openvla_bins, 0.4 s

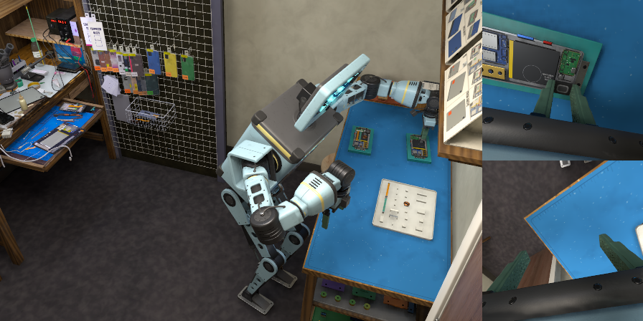R 336 201 1730, 0 76 65, 61 -51 60, 110. L 907 -128 2358, -1 76 65, 22 -63 74, 25. Base. Camera 2329, 0 -76 -65

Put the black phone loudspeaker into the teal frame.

128 128 128 128 128 128 255 128 130 130 128 128 128 52 128 128 128
